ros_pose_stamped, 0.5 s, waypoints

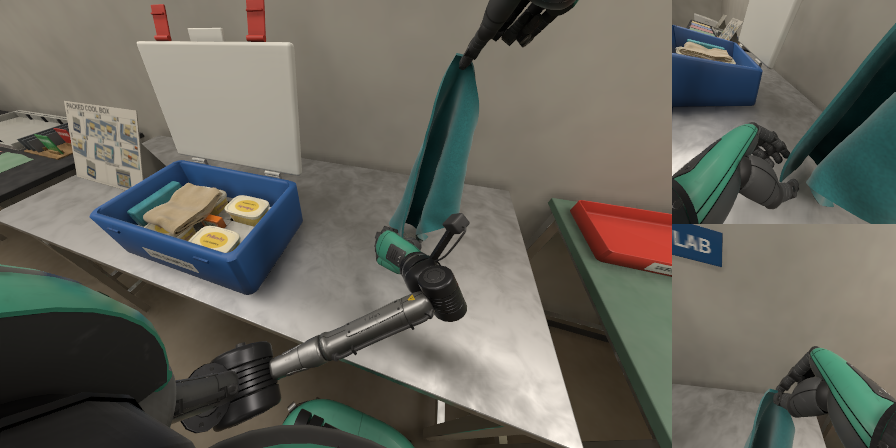R 574 -15 1270, 43 35 -83, 90 -29 34, 0, tips 15 39 125, 17 52 126, 7 45 63, -10 43 56, -22 42 51. L 507 14 925, 80 -17 -57, -21 -98 0, 31, tips 15 -23 124, 21 -69 125, 4 -70 125, -12 -69 122, -28 -71 109. Base. Head 20 40. Camera 120 29 1333, 66 26 -71, 34 -94 -3
right_pose: {position: {x: 0.5738, y: -0.0149, z: 1.2703}, orientation: {x: -0.747, y: -0.598, z: -0.291, w: 0.004}}
right_gripper: {position: 0.0000}
right_thumb: {thumb_x: 0.0146, thumb_y: 0.0390, thumb_z: 0.1252}
right_index: {index_x: 0.0165, index_y: 0.0517, index_z: 0.1257}
right_middle: {middle_x: 0.0066, middle_y: 0.0448, middle_z: 0.0631}
right_ring: {ring_x: -0.0100, ring_y: 0.0430, ring_z: 0.0557}
right_little: {little_x: -0.0219, little_y: 0.0417, little_z: 0.0508}
left_pose: {position: {x: 0.5075, y: 0.0136, z: 0.9249}, orientation: {x: 0.882, y: -0.094, z: 0.459, w: 0.049}}
left_gripper: {position: 0.0311}
left_thumb: {thumb_x: 0.0155, thumb_y: -0.0232, thumb_z: 0.1242}
left_index: {index_x: 0.0208, index_y: -0.0690, index_z: 0.1251}
left_middle: {middle_x: 0.0040, middle_y: -0.0695, middle_z: 0.1250}
left_ring: {ring_x: -0.0124, ring_y: -0.0686, ring_z: 0.1218}
left_little: {little_x: -0.0280, little_y: -0.0708, little_z: 0.1092}
base: {forward: 0.0000, left: 0.0000, turn_left: 0.000}
head: {pan: 0.351, tilt: 0.697}

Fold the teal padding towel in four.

right_pose: {position: {x: 0.5737, y: -0.0151, z: 1.2708}, orientation: {x: -0.746, y: -0.597, z: -0.295, w: 0.003}}
right_thumb: {thumb_x: 0.0179, thumb_y: 0.0657, thumb_z: 0.1143}
right_index: {index_x: 0.0215, index_y: 0.0278, index_z: 0.1147}
right_middle: {middle_x: 0.0066, middle_y: 0.0446, middle_z: 0.0632}
right_ring: {ring_x: -0.0101, ring_y: 0.0432, ring_z: 0.0556}
right_little: {little_x: -0.0216, little_y: 0.0417, little_z: 0.0508}
left_pose: {position: {x: 0.5075, y: 0.0136, z: 0.9250}, orientation: {x: 0.881, y: -0.101, z: 0.459, w: 0.053}}
left_gripper: {position: 0.0173}
left_thumb: {thumb_x: 0.0150, thumb_y: -0.0304, thumb_z: 0.1242}
left_index: {index_x: 0.0208, index_y: -0.0613, index_z: 0.1251}
left_middle: {middle_x: 0.0040, middle_y: -0.0618, middle_z: 0.1250}
left_ring: {ring_x: -0.0124, ring_y: -0.0584, ring_z: 0.1218}
left_little: {little_x: -0.0277, little_y: -0.0611, little_z: 0.1092}
base: {forward: 0.0002, left: -0.0005, turn_left: 0.000}
head: {pan: 0.354, tilt: 0.696}
